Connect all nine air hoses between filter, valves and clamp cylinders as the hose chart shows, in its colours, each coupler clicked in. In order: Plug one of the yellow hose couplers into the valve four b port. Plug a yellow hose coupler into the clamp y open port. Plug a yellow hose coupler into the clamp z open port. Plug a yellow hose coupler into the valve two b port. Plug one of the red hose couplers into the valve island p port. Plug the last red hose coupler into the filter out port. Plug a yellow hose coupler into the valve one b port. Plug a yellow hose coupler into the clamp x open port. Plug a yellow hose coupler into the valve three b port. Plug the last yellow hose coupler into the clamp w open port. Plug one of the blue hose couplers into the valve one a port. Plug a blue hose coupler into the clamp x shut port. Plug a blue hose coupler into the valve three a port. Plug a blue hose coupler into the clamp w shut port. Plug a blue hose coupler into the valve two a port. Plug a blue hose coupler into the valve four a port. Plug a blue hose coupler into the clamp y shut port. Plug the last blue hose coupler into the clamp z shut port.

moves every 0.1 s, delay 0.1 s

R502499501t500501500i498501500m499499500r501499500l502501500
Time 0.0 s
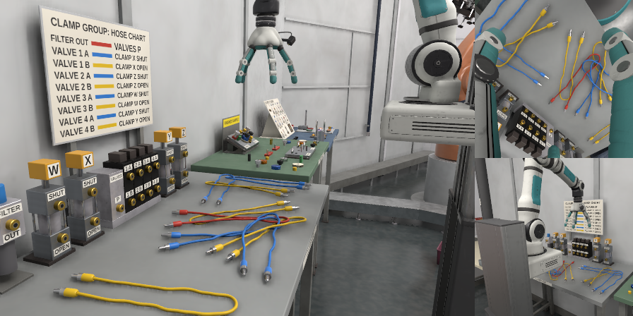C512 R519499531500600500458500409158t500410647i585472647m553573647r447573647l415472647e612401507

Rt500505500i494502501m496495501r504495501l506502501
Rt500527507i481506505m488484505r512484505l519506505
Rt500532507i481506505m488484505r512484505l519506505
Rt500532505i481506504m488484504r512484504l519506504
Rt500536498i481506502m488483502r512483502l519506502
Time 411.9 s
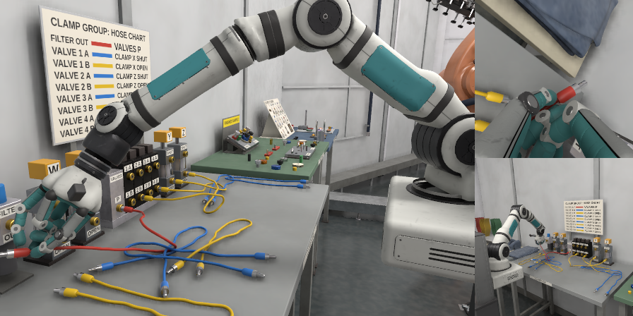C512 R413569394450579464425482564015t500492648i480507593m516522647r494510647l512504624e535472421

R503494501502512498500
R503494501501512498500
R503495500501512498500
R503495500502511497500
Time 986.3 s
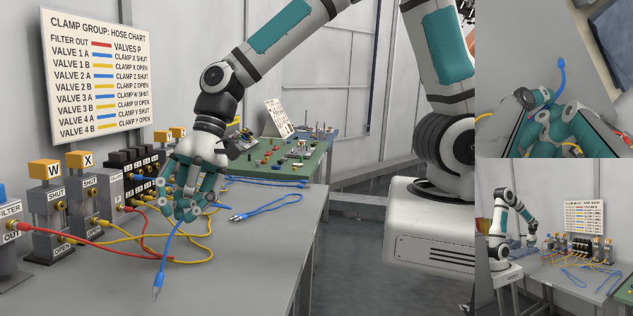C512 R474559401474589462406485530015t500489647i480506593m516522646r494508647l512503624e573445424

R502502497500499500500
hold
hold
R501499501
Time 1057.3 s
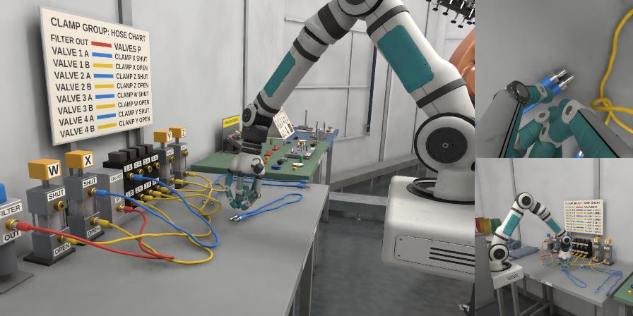C512 R501587494482597484425497566012t500486645i480506593m509511647r492511647l512504624e567454457

R503501505502501499500
R505501508502502498500
R505502510503503498500
R505503510503503498500
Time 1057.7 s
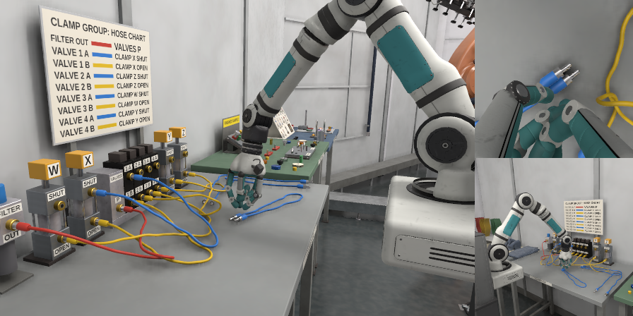C512 R503588498483598488427496568012t500486645i480506593m509511647r492511647l512504624e567454457

R505503508502502498500
R503504505
R502505502501501500500
R501505500
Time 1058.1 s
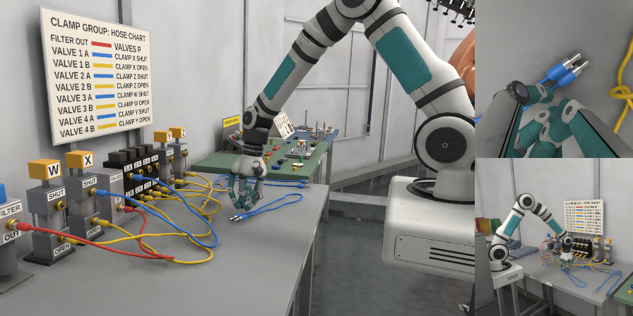C512 R504590500485598490428496569012t500486645i480506593m509511647r492511647l512504624e566455459

R501504499
R501504500
R502504500
R501504500
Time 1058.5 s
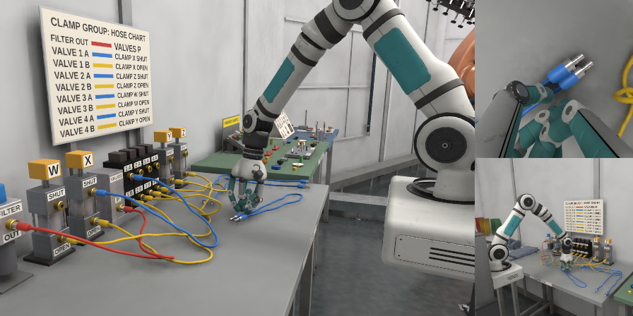C512 R504592500485598490428496570012t500486645i480506593m509511647r492511647l512504624e565456459

hold
R501500500
hold
hold
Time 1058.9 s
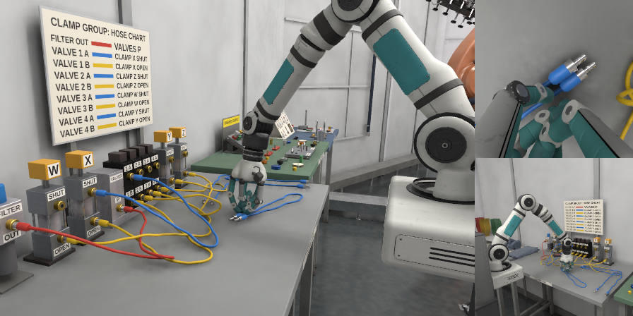C512 R504593500485598490428496570012t500486645i480506593m509511647r492511647l512504624e565457460

hold
Rt500485501
hold
Rt500485500
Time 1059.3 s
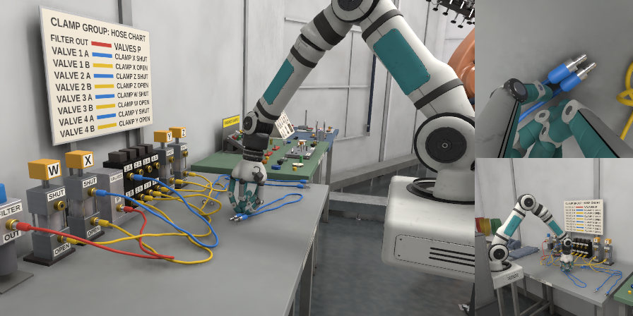C512 R504593500485598490428496570019t500476646i480506593m509511647r492511647l512504624e565457460

Rt500484500
R501500499t500482500
Rt500480501
Rt500482500
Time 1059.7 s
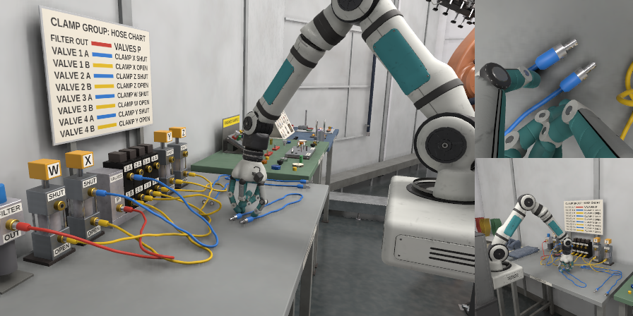C512 R504593500485598490428496570032t500456646i480506593m509511647r492511647l512504624e565457460

R501499500t500487500
Rt500492500
Rt500495501
hold
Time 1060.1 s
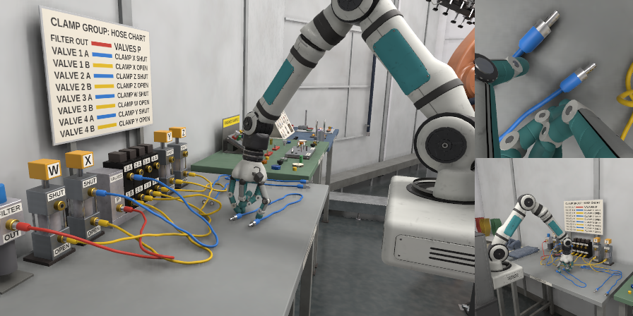C512 R504593500485598490428496570041t500443646i480506593m509511647r492511647l512504624e565457460

hold
hold
hold
R503499498
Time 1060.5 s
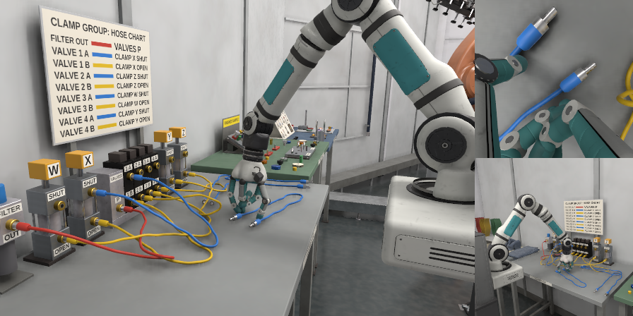C512 R504593500485598490428496570042t500441647i480506593m509511647r492511647l512504624e565457460

R505499496
R506499495
R507499494
R508499494
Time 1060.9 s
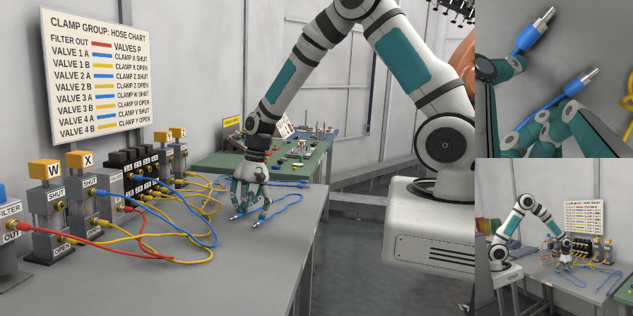C512 R506593498485598490428496569042t500441647i480506593m509511647r492511647l512504624e566456459

R508499494
R509500493
R508500493
R507499495
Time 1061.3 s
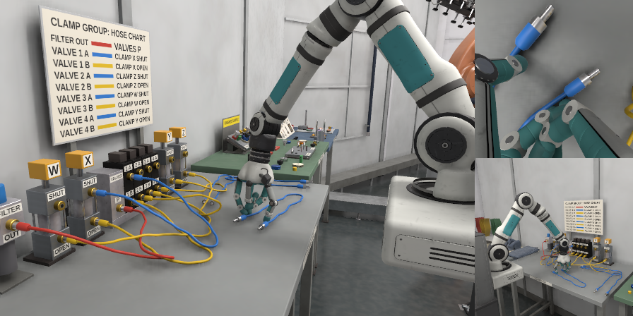C512 R509593495485598490428496570042t500441647i480506593m509511647r492511647l512504624e568454457

R505499496t500501499
R504499498
Rt500499500
R501500500
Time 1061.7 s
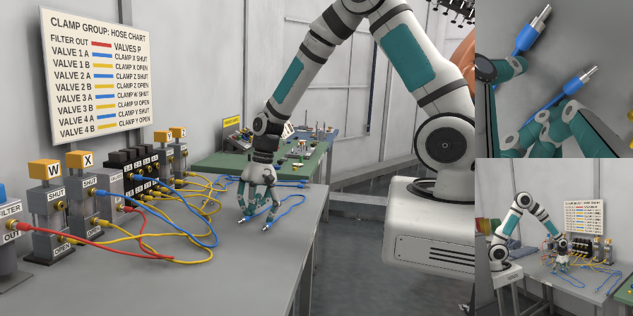C512 R511593494485598490428496570041t500442646i480506593m509511647r492511647l512504624e569453456

hold
hold
hold
Rt500522500
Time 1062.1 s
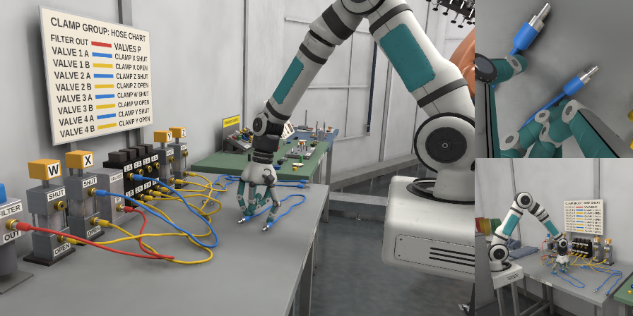C512 R510593494485598490428496570042t500440647i480506593m509511647r492511647l512504624e569453456

Rt500521501
Rt500520501
Rt500519499
Rt500520498
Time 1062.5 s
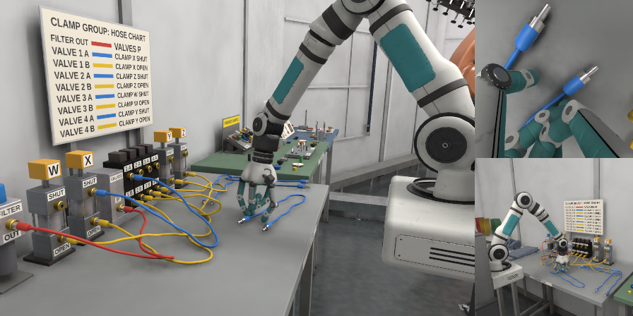C512 R510593494485598490428496570026t500465648i480506593m509511647r492511647l512504624e569453456

Rt500521495
Rt500506498
Rt500495501
Rt500490502
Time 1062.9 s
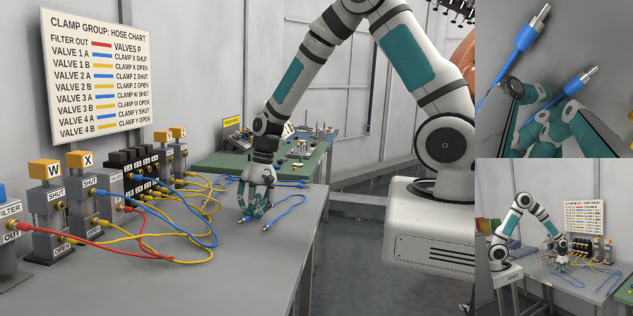C512 R510593494485598490428496570016t500479645i480506593m509511647r492511647l512504624e569453456

hold
hold
R499499500500498500500t500500499
R497499500499497500500t500501499
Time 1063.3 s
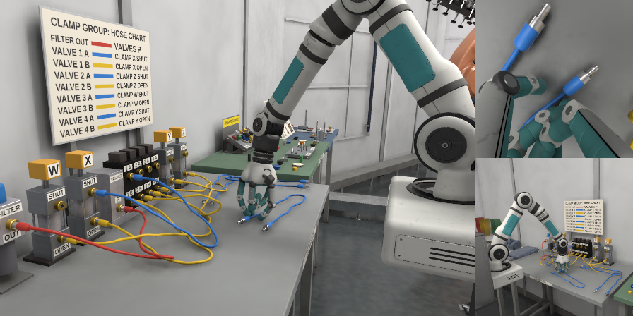C512 R510593494485598490428496569021t500473646i480506593m509511647r492511647l512504624e569453456

R495499499498497501500
R494498499498496501500
R494498498t500499501
R495500496499498500500t500498501
